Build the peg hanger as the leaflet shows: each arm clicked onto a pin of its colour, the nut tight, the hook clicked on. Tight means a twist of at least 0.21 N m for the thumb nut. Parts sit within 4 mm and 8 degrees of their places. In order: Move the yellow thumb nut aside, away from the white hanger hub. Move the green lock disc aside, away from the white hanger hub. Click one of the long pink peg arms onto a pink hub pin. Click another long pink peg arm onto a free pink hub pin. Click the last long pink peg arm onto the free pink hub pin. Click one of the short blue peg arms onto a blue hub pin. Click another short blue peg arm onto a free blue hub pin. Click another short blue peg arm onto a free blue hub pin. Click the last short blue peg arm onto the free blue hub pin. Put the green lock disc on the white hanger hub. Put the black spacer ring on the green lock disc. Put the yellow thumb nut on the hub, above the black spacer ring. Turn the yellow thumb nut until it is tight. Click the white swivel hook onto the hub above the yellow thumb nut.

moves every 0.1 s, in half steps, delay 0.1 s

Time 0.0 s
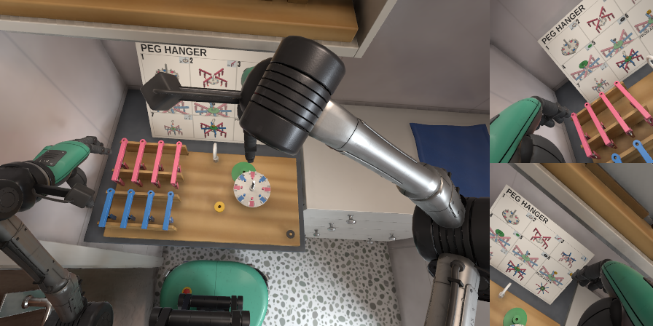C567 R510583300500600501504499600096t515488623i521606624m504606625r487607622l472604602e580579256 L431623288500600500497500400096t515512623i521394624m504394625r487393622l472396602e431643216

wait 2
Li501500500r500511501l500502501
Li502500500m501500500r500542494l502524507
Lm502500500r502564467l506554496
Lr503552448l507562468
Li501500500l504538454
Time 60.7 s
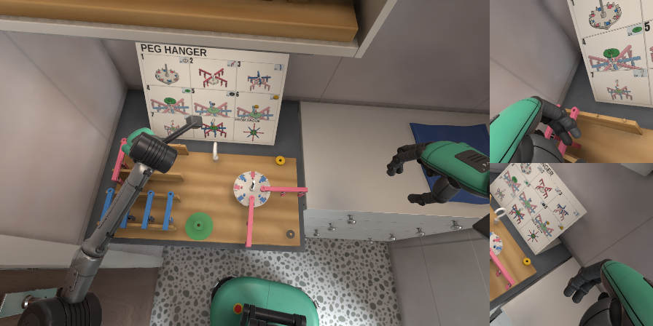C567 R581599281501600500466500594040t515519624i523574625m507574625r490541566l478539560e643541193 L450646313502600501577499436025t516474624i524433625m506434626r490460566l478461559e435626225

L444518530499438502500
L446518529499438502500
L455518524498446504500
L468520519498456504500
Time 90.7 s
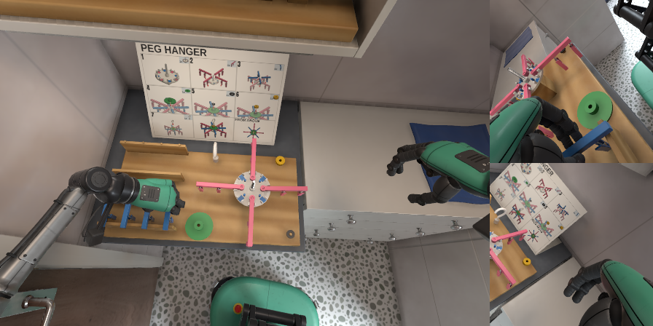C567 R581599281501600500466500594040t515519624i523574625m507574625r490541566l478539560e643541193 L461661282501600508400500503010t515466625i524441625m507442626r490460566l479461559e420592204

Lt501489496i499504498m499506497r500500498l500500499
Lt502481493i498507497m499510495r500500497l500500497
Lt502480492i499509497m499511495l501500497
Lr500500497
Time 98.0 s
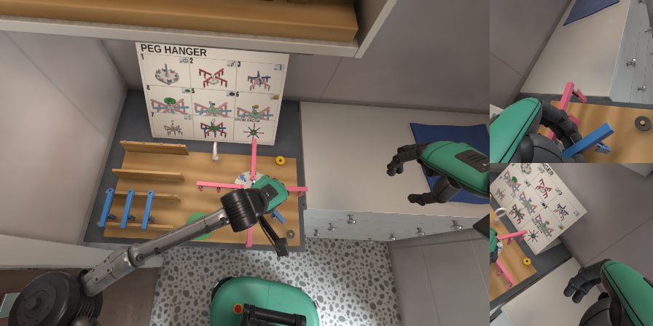C567 R581599281501600500466500594040t515519624i523574625m507574625r490541566l478539560e643542193 L528658284501600499426500433012t514467624i523440625m507440625r490457556l478458551e434618229

Lt500507500i500492501m500493500r500500503
Li500494501r500502505l501502505
Ll501501504
Lr500503504l501502504
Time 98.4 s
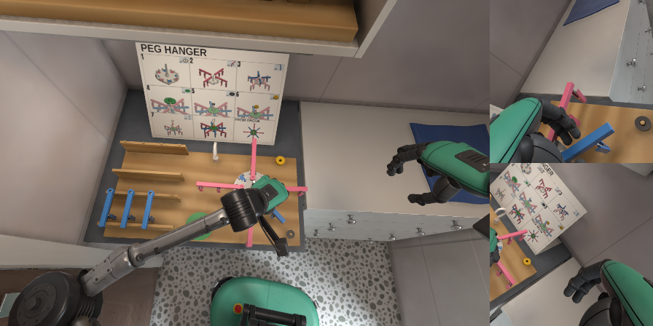C567 R581599281501600500466500594040t515519624i523574625m507574625r490541566l478539560e643542193 L528658284501600499426500433025t514473624i523433626m507433625r490459561l479461555e434618229

Lt501500500i501500500r500502504l500500504
L500498500
Lr500500502l500500503
L500496500r500499501
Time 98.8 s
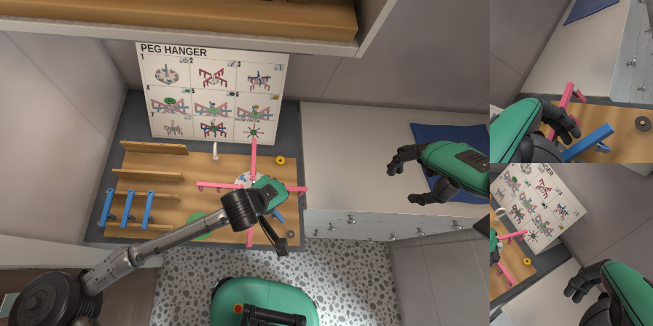C567 R581599281501600500466500594040t515519624i523574625m507574625r490541566l478539560e643542193 L528657284501600499426500433025t515473624i524433626m507433625r490461565l478461559e434618229

L500484500r500499501
L496470500502502501500
L472462499502508501500
L444462498502516501500
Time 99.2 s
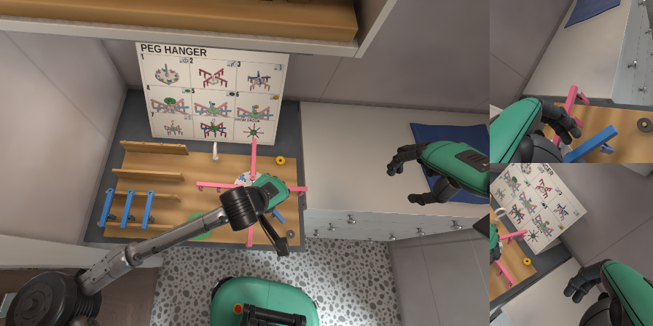C567 R581599281501600500466501594040t515519624i523574625m507574625r490541566l478539560e643542193 L526652284501600500424501435025t515473624i524433626m507433625r490460566l479461560e433615228

L411470499501524503500
L390482499501528503500
L380490496502530501500
L378492496502532501500
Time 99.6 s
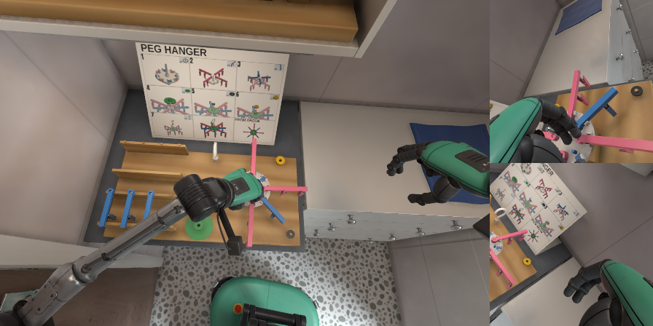C567 R581599281501600500466500594040t515519624i523574625m507574625r490541566l478539560e643542193 L504647283499600502413501451025t515473624i524433626m507433625r490460566l479461560e423602214

L377494497501532503500
L379500498501532503500
L377506497502532501500
L377510497502532501500
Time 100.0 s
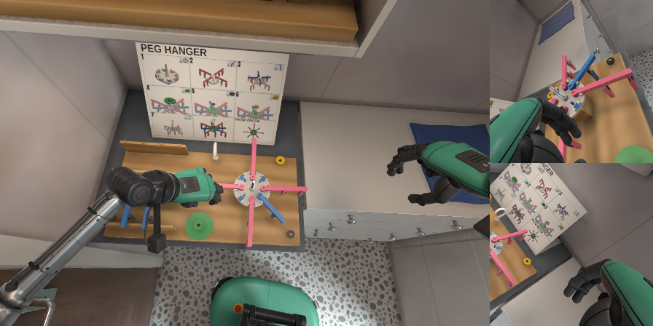C567 R581599281501600500466500594040t515519624i523574625m507574625r490541566l478539560e643542193 L479647283499600506404501473025t515473624i524433626m507433625r490460566l479461560e419590202

L378514496502532501500e498496488
L382516495502532501500
L395520496501530503500
L415524496499524502500
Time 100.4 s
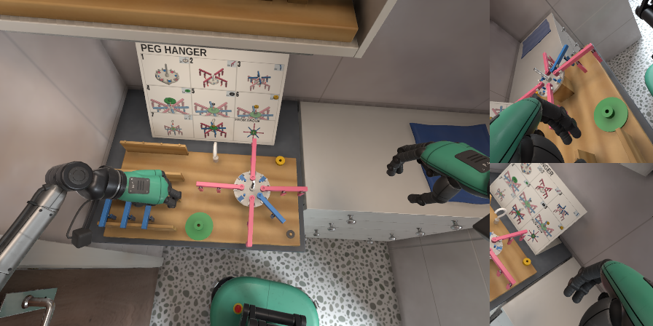C567 R581599281501600500466500594040t515519624i523574625m507574625r490541566l478539560e643542193 L454650282501600509400501496025t515473624i524433626m507433625r490460566l479461560e419589200

L450524496499516502500
L481522498
L496514498
L501506498
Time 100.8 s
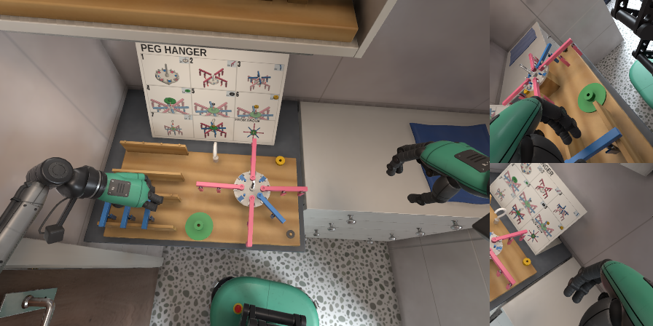C567 R581599281501600500466500594040t515519624i523574625m507574625r490541566l478539560e643542193 L447654282501600509400501503025t515473624i524433626m507433625r490460566l479461560e419591201

hold
hold
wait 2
L500514500
L499530502
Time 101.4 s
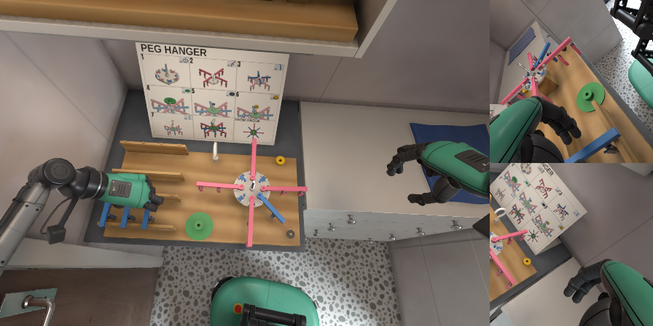C567 R581599281501600500466500594040t515519624i523574625m507574625r490541566l478539560e643542193 L447654282500600509400500503025t515473624i524433626m507433625r490460566l479461560e419591202

L499532502
L500526500
L499514497
hold
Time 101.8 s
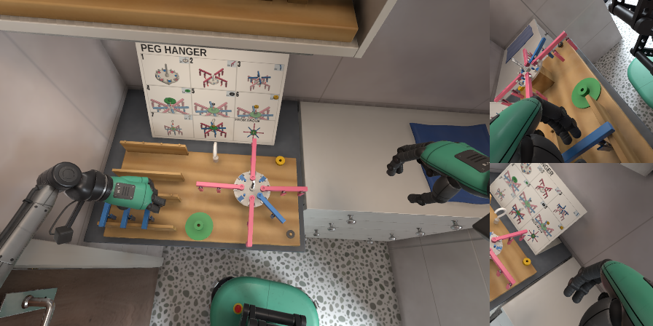C567 R581599281501600500466501594040t515519624i523574625m507574625r490541566l478539560e643542193 L447661282501600508400500503025t515473624i524433626m507433625r490460566l479461560e419592203

L500500500
hold
Lt500498500i500504500m500503500
L500498500t500495500i500506500m500505500
Li500506500
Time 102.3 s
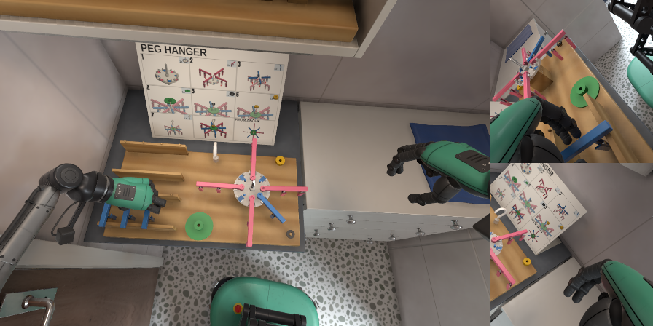C567 R581599281501600500466500594040t515519624i523574625m507574625r490541566l478539560e643542193 L447661282500600508400500503023t515472624i524435626m507435625r490460566l479461560e419592203

Lt500496500i500506500m500505500
Lt500496500i500506500m500505500
Lt500496500m500505500
Lt500496500m499504500
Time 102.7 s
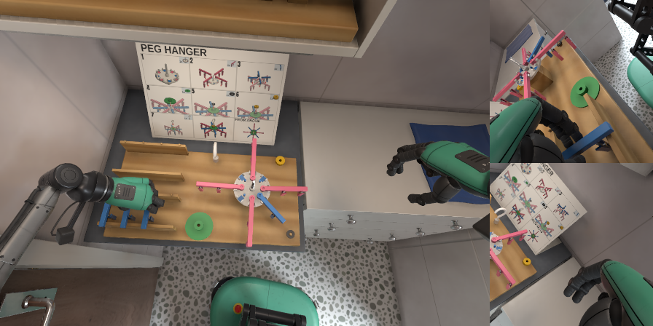C567 R581599281501600500466500594040t515519624i523574625m507574625r490541566l478539560e643542193 L447661282500600509400500503011t515467624i524442626m507441625r490460566l479461560e419592203

Lt500496499i499504499m499502499
Lt501488496i498507497m499505497r500500498l500499498
Lt502481492i497511495m500508495r500500497l501500497
Lt502480492m500509495l501499497
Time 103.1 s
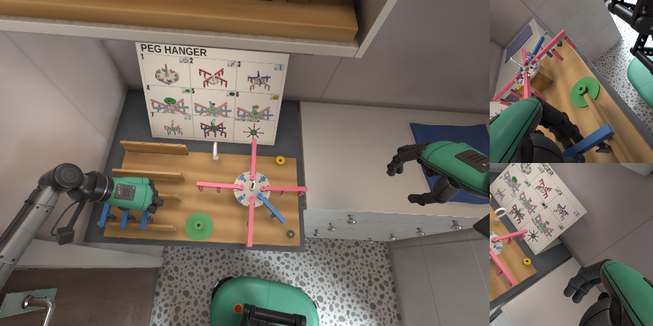C567 R581599281501600500466500594040t515519624i523574625m507574625r490541566l478539560e643542193 L447661282500600509400500503007t515466624i524444625m506443625r490460564l479461558e419592203

Lt502480493i498511496m499509496r500500497l501499497
Lr500500497
Lm499509496l500500498
Lr500500497l500500498
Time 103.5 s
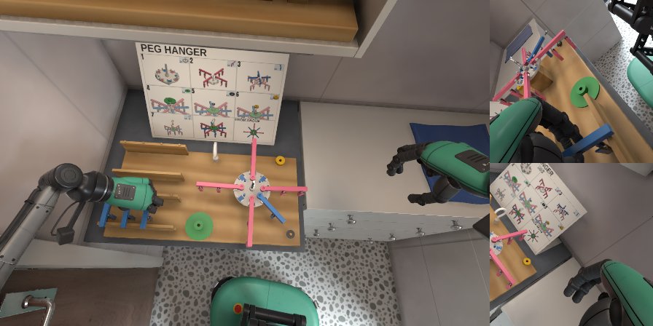C567 R581599281501600500466500594040t515519624i523574625m507574625r490541566l478539560e643542193 L447661282500600509400500503007t515465624i524444626m506443625r490460560l479460555e419592203

hold
Lr500499497l500499498
L500498500
L500494500
L502482501r499499499l500499498
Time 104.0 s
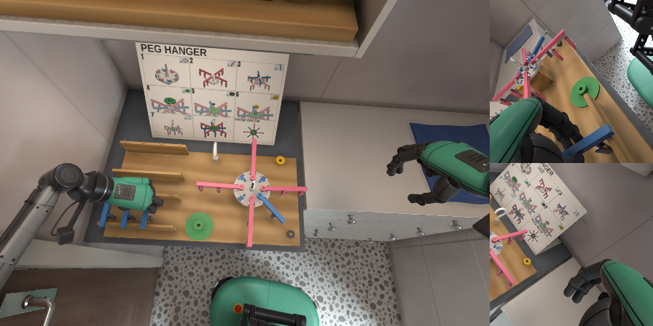C567 R581599281501600500466500594040t515519624i523574625m507574625r490541566l478539560e643542193 L447661282500600508400500503007t515465624i524444626m506443625r490459557l479459552e419592203

L510470502500494500500
L529462508500476500500
L548458516500456500500i497512496r500499499
L559454519502444501500
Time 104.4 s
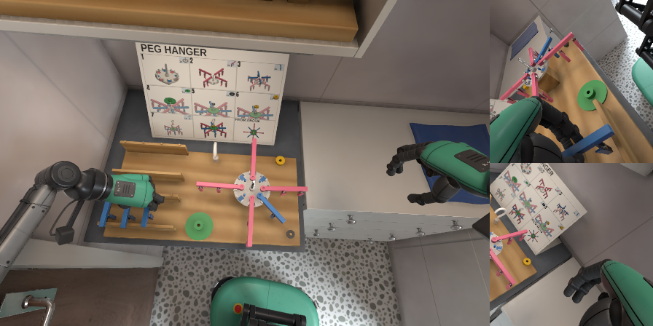C567 R581599281501600500466501594040t515519624i523574625m507574625r490541566l478539560e643542193 L451654283499600508400500491007t515465624i524444626m506443625r490458557l478458551e419589200

L565452521502442501500
L569452523503442499500
L569454523503440499500
L569456523503440499500
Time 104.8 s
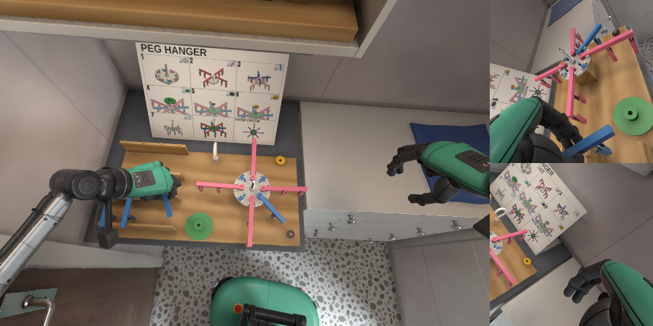C567 R581599281501600500466501594040t515519624i523574625m507574625r490541566l478539560e643542193 L465645288496600507413500450007t514465624i523444626m506443625r490458556l478458551e419584197

L569458523500442500500
L569462521500442500500
L570468524500440500500
L570474524502440501500t503481493i499511495m500508496r500499500
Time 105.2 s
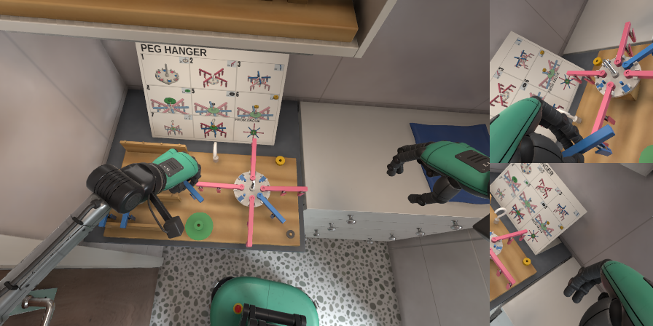C567 R581599281501600500466500594040t515519624i523574625m507574625r490541566l478539560e643542193 L479636292493600504442499418007t514465624i523444626m506443625r490458556l478458551e420590204

L571478526502440501500e532606598
L575484528502438501500e559610617
L582488526502440501500
L585498525501440503500
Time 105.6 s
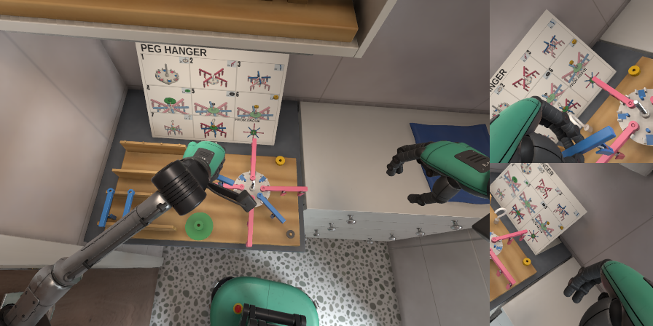C567 R581599281501600500466500594040t515519624i523574625m507574625r490541566l478539560e643542193 L495633297493600501484500401007t515465624i525445625m507443625r490457556l478458551e431612227

L585506525501440503500t503480492m499509496
L586514524501440503500
L584518523499442502500e607498581
L578520520499442502500e582438572
